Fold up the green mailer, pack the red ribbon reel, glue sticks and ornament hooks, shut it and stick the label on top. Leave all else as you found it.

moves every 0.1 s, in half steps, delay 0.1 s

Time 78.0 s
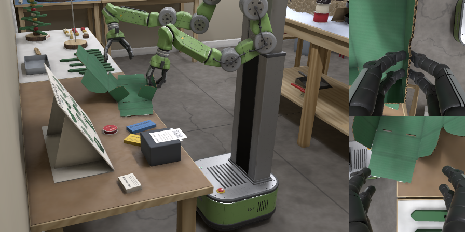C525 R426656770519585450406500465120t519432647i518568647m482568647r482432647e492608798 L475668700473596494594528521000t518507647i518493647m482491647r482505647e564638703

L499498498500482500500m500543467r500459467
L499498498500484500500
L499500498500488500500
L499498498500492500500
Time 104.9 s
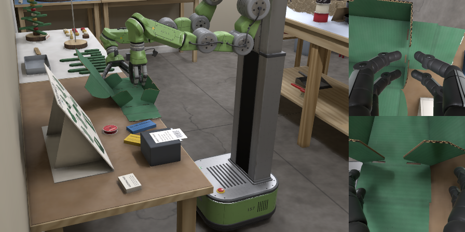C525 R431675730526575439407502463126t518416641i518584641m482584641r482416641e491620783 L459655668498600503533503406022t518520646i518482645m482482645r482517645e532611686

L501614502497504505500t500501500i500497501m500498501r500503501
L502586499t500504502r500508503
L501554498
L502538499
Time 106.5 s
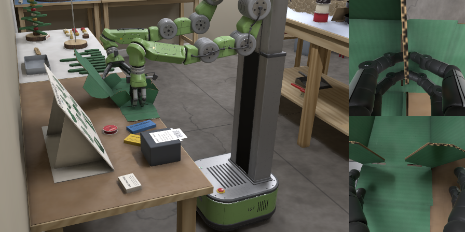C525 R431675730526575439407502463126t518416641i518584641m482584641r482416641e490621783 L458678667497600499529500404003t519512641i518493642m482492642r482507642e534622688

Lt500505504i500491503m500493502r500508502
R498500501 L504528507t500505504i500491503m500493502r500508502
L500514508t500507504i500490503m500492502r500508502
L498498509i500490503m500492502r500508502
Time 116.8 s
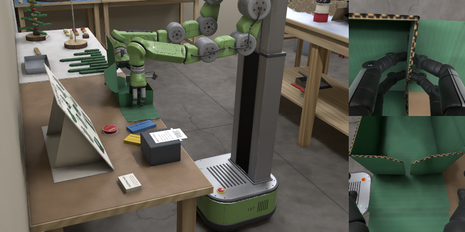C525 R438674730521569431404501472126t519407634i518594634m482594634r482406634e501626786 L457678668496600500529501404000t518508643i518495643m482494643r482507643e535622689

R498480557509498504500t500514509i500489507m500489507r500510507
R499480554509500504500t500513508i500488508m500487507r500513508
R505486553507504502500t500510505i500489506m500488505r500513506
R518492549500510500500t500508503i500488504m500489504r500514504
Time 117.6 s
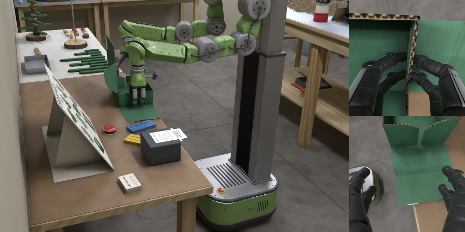C525 R444669753510572431401499485119t519431647i518566647m482565647r482436647e516628795 L457678668496600500529501404000t518508643i518496643m482494643r482507643e534622689

R550506535485524498500t500510500i500489500m500489500r500512500e582520509
R550508535485526498500t500509500i500489500m500488500r500511500
R549512533484524496500t500509500i500489500m500488500r500511500
R539528526487518498500t500508500i500489500m500488500r500512500
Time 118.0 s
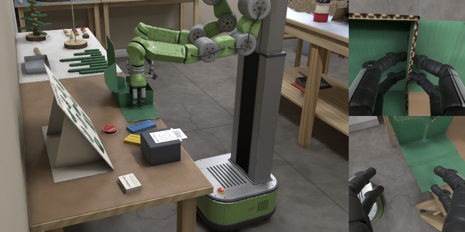C525 R455670761495563423400499506094t519442647i518552647m482551647r482450647e535633797 L457678668496600500529501404000t518508643i518496643m482494643r482507643e534622688

R525546515491512498500t500509500i500490500m500495500r500505500
R512558505496506499500t500509500i500495500m500495500r500505500e518528497 Le502504501
R504560499t500510500i500496500r500503500
R503562495t500509500
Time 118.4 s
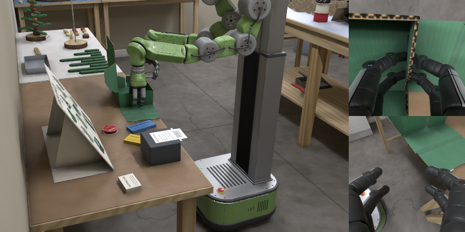C525 R461679765487558419401500516072t519453647i518540647m482541647r482459647e543637796 L457678668496600500529501404000t518508643i518495643m482494643r482507643e534622689

R498558492t500505499i500486498m500487498r500513498
R473538479t500501500i500499500m500499500r500501500
R453514468t500501500
R464502475
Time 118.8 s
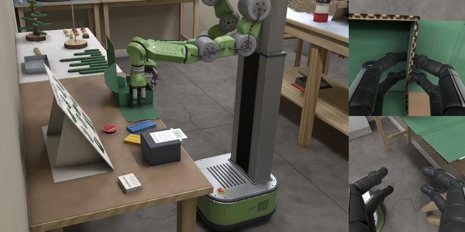C525 R459690762488557419401501515056t519461647i518532646m482533646r482467646e541641796 L457678668496600500529501404000t518508643i518496643m482494643r482507643e534622689

hold
hold
L504516501
Lt501478487i499532477m499534476r499466476
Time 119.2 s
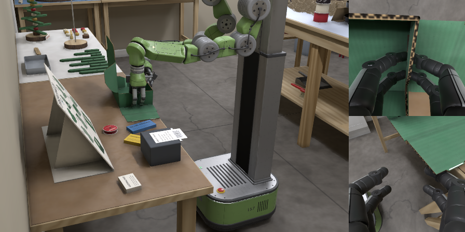C525 R454691759488558419401500516060t519461647i518538647m482537647r482463647e537641797 L457678668496600500529501404000t518508643i518496643m482494643r482507643e534622689

hold
hold
R502500501
hold
hold
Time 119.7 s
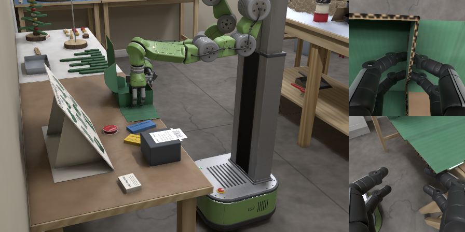C525 R454691760487558419401500516060t519461647i518538647m482538647r482463647e537641797 L457678668496600500529501404000t518508643i518496643m482494643r482507643e534622689

hold
R499490498502496506500
R499482498501490512500
R495470504503480526500
R490460509505468538500
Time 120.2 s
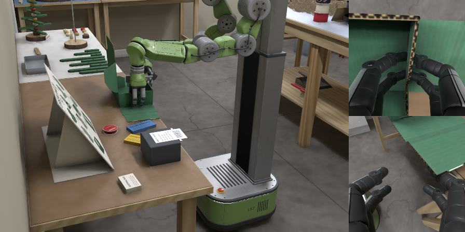C525 R454689760488558419401496512060t519462647i518538647m482538647r482463647e537641797 L457678668496600500529501404000t518508643i518496643m482494643r482507643e534622689

R487452506506458548500
R484444501508452554500
R476440488509450558500
R469438478507448560500
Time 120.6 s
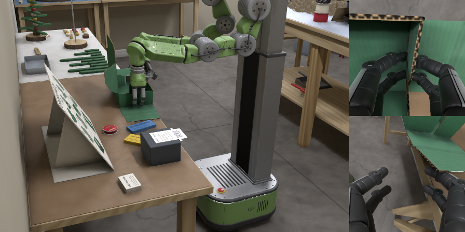C525 R452679761491558419409462483060t519462647i518538647m482538647r482463647e533640797 L457678668496600500529501404000t518508643i518496643m482494643r482507643e534622689

R469438465507448560500
R472440456507450560500
R475444445509448560500
R476448434509448560500
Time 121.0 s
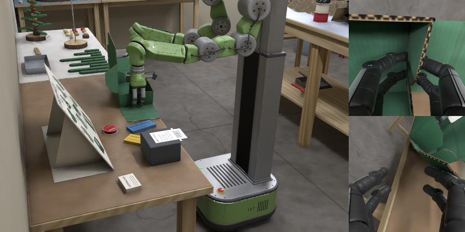C525 R445665754495560420449430450060t519462647i518537647m482538647r482462647e524638797 L457678668496600500529501404000t518508644i518496642m482495643r482507643e534622689

R482454430507450558500i500502499
R490462432506456555500
R500472435506470542500 Li499531479r499466476
R505480440507484529500i500503500
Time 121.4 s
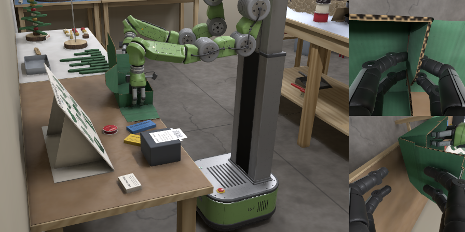C525 R441655740498564423505423436059t519462647i518536646m482538647r482462647e516636793 L457678668496600500529501404000t518508644i518496642m482495643r482507643e535622689

R509490452506498519500
R512500461506508515500i500503501
R513506465506510513500i500504501
R512510469505510511500
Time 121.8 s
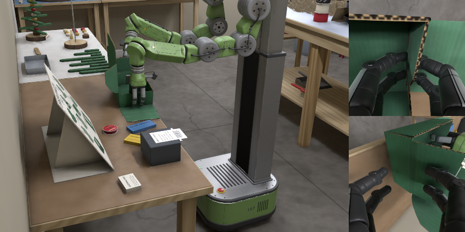C525 R442653729490567427521429432059t519462647i518537646m482538647r482463647e519638789 L457678668496600500529501404000t518508643i518496642m482494643r482507643e534622689

R507508481504506507500
Ri500505501
Ri500505501
hold
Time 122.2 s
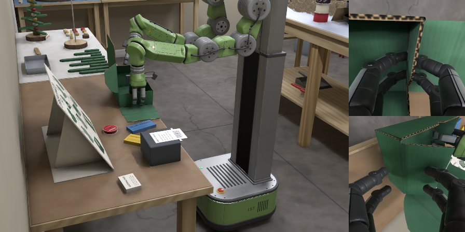C525 R444654725483568429522432430059t519462647i518537646m482538647r482462647e523640788 L457678668496600500529501404000t518508643i518496643m482494643r482507643e534622689

R503504497500502500500t500503500i500499501m500497500r500503500
R507512488504506505500t500504499i500495500m500495499r500505499
R509518481507508510500t500513498i500482497m500482497r500518497
R511522480512510513500t500523494i500470491m500468490r500532490
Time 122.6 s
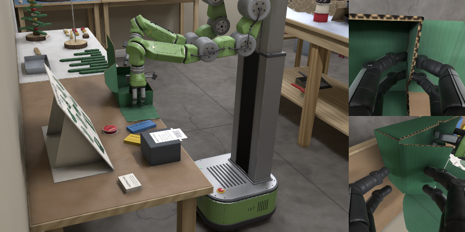C525 R444655725481569430522433429054t519464647i518534646m482535647r482465647e525641788 L457678668496600500529501404000t518508643i518496643m482494643r482507643e534622689

R509524487518510518500t500533488i500457480m500456480r500544480 Li499532478m499534476r499466476
R506522492527508519500t500494502i500508503m500510503r500490503
R505520490533506520500t500486505i500525509
R504524484534504517500t500480506i500541514
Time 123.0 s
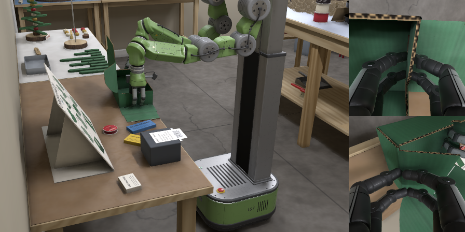C525 R445659723468574441525447419000t519485641i518500634m482507639r482493639e530644787 L457678668496600499529501404000t518508643i518496643m482494643r482507643e534622689

R502532479531504514500t500493501i500544513
R501542477533504511500t500500499i500549513
R501550481536502510500i500548509
R497528488535502513500t500502500
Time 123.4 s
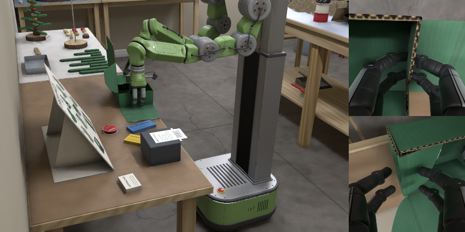C525 R445664720458582461528471408054t519468647i518538648m482530646r482470646e530643782 L457678668496600500529501404000t518508643i518496643m482494643r482507643e534622689

R498526494534502511500i500505500
R496528495529500512500i500494501
R497530497522500510500t500502500i500512497r500502500
R498522501514500506500t500508500i500507498m500500501r500508500
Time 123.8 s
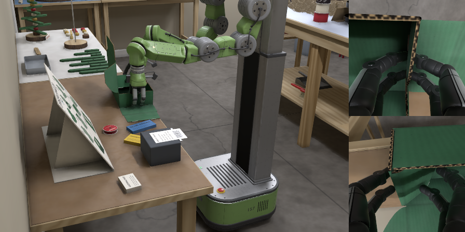C525 R444670719451585482529497404070t519470647i518556648m482531646r482470646e529643777 L457678668496600500529501404000t518508643i518496643m482494643r482507643e534622689

R498510507505502503500t500505500i500504499r500505500
R495504512498502499500t500505500i500499500r500505500
R494500514493500498500t500505500r500505500
R496500514m500498499
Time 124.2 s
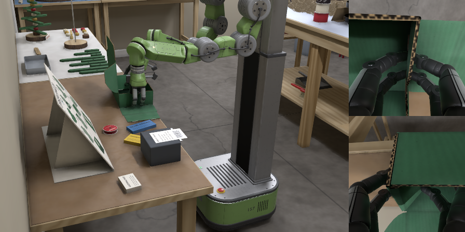C525 R444672720449585486529502404070t519476647i518562646m482534647r482476646e530644777 L457678668496600500529501404000t518508643i518496643m482494643r482507643e534622689

R497502511t500505500m500498499r500505500
R498502509t500505500m500498499r500505500
R500502506t500505500m500499499r500505500
R499502504t500505500m500500499r500505500
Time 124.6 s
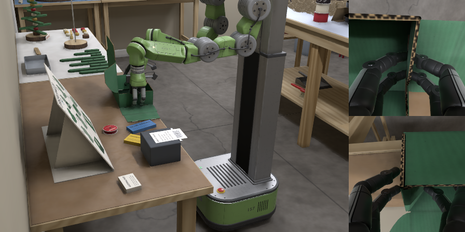C525 R443673722449584484529500404064t519483647i518562646m482539647r482482646e530645779 L457678668496600500529501404000t518508643i518496643m482494643r482507643e534622689

Rt500505500m500500499r500505500
Rt500505500m500499500r500505500
Rt500505500m500499500r500505500
Rt500505500m500499500r500505500
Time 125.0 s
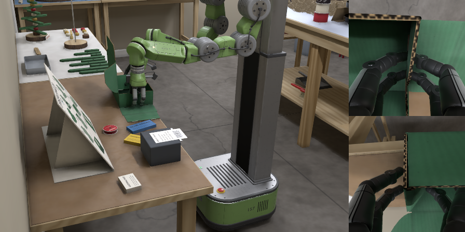C525 R443673722449584484529500404057t519489647i518562646m482542646r482487647e530645779 L457678668496600500529501404000t518508643i518496643m482494643r482507643e534622689

Rt500505500m500499500r500505500
Rt500499500r500505500
Rt500505498i500490502m500491500r500507497
Rt500517491i500469501m500471495r500523487
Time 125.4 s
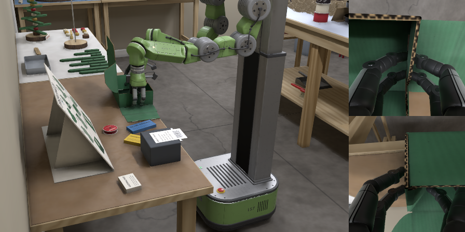C525 R443673722449584484529500404054t519492647i518562646m482543646r482492647e530645779 L457678668496600500529501404000t518508643i518496643m482494643r482507643e534622689

Rt500528483i500451495m500455486r500536474
Rt500528480i500455492m500456483r500538470 Lt500477486i500531477m500533477r500466477
Rt500523484i500469493m500466487r500533474
Ri500476494m500470488
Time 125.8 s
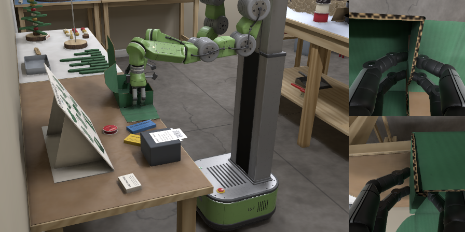C525 R443673724449585485528500404006t519504641i518525646m482523643r482503641e530645779 L458678668496600499529500404000t518509644i518497642m482494643r482507643e534622689

Rt500523487i500478491m500469487r500533477
hold
hold
hold
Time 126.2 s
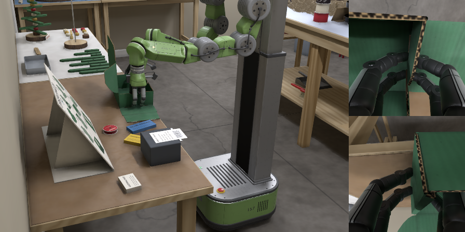C525 R443673724449585485528501404003t519506643i518524646m482524644r482505642e530645779 L458678667497600499529500404000t518510644i518497642m482494643r482507643e534622688

R504498491t500522484i500476490m500466485r500532474 L502506506
R502496493498500499500 L499496504t501481490i500524484m500526484r500473484
R501496498t500521485i500475489r500532475 L499490502t500493497i500509496m500510496r500490496
R502498501 L499486502t500500499i500499500m500500501r500499500
R503498503t500520486i500473488m500464483r500530475 L502488501t500500499i500499500m500499500r500501500
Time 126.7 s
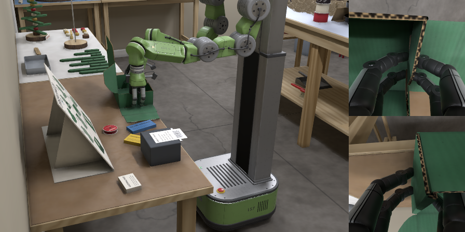C525 R442673724449585485529500404003t519507642i518526646m482525645r482506642e530645780 L457677667497600500529501404000t518511644i518497643m482494643r482507644e534621688

L504490499t500500499i500498499m500499499r500501499
Rt500518487i500471487r500530475 L505494496t500501500i500498500m500499499r500501499
L504490493t500506501i500492501m500493500r500506500
L504470493t500512502i500484503m500486502r500513502
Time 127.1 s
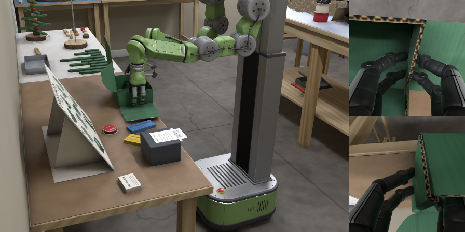C525 R443673724449585484529499404003t519508642i518527646m482526645r482507643e531645780 L458675667496600500529501404002t518512644i518494643m482492644r482510644e535621688

Rt500515490i500474490m500466485r500527479 L503446497t500506502i500489503m500492502r500508502
Rt500509495i500484495m500475491r500519487 L502420506t500505501i500490502m500492502r500507502
L497406518504500501500t501499501i500498501m500499501r500500501
Ri500484494 L481422541516500506500t501498500i500503500m500502500r500498500
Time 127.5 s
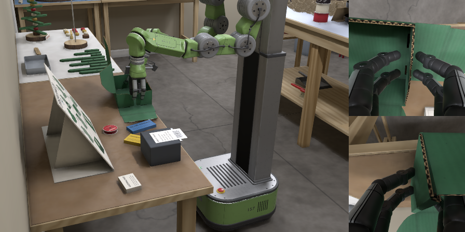C525 R442673724449585484529499404003t519508642i518527646m482526645r482507643e531645780 L458664666496600500529502404024t518521646i518481646m482481646r482519646e534615688

Ri500483494 L466450562526500509500t500491497i500514496m500513496r500487496
L455472576533500511500t500497500i500503500m500503500r500497500
L451484583536500515500t500497501i500502501m500502501r500498501
Rt499508495r500519487 L451488587536500515500i500500502m500500502r500500502
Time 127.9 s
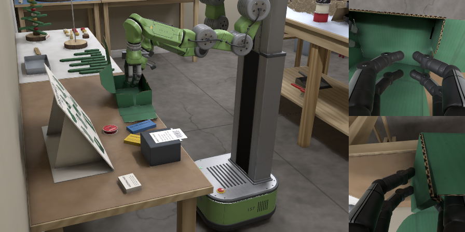C525 R443673724449585484529499404004t519508643i518528646m482526645r482506643e531645780 L451652679490598517529519406012t518516645i518488644m482488644r482513644e531607688

L453490589536500515500t500497501m500502501r500498501
L455498588533500513500t500495500i500504500m500504500r500496500
L455508588529500512500t500495500i500504500m500504500r500496500
L456518590524500510500t500495500i500504500m500504500r500496500
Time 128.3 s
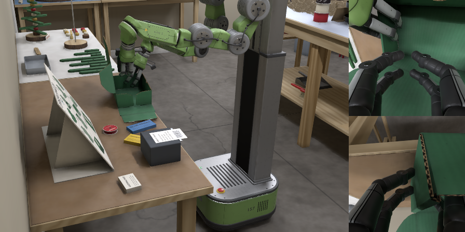C525 R443673724449585484528499404004t518508643i518528646m482526645r482506643e531645780 L440650698481589541526545414009t518513647i518488646m482488646r482512646e527607690

L460524585517498508500t500495500i500504500m500504500r500496500
Rt500507496i500482493m500474490r500518488 L475522557510498505500t500495500i500504500m500504500r500496500
L490518530t500495500i500504500m500504500r500495500
L500508513t500494498i500508497m500508497r500492497
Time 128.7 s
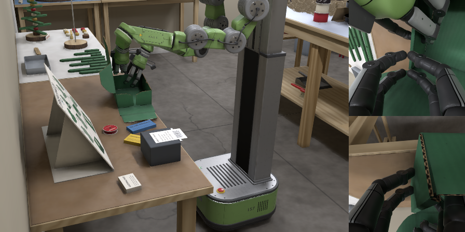C525 R442673724449585484528499404004t518508643i518528646m482526645r482506643e531645780 L432654715478582552524557421000t518507647i518493646m482492646r482508646e523609694

L503504503t500484492i500523488m500522488r500478488
Lt500474483i500536475m500536475r500465475
L502500499t500470479i500542467m500541468r500459468
L502500499t500470479
